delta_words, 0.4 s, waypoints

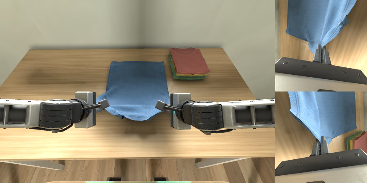R 117 447 238, -21 82 53, 0 -55 84, 3. L -146 445 243, 21 82 53, 0 55 -84, 3. Base. Head 0 54. Camera 1324, 0 81 58, 100 0 0

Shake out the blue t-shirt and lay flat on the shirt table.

R left 8 down 26 near 38 tipnear 8 tipright 1 open 2 L left 8 down 27 near 40 tipnear 9 open 3 B500500500
